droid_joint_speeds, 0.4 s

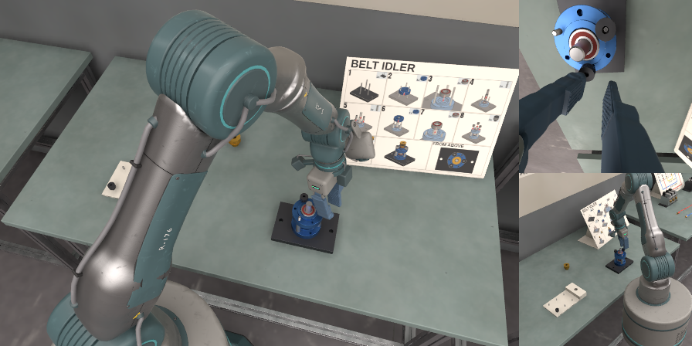R joints 28 35 111 -21 34 99, 460 -289 123, -8 -19 -98, 94 -34 -1, 27. Torso joints 268. Base. Camera -24 -268 938, 53 18 -83, 27 -96 -3

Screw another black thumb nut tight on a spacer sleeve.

[-0.05, 0.06, -0.12, 0.03, 0.07, 0.00, 0.68, 0.000, 0.000, 0.000, 0.000]
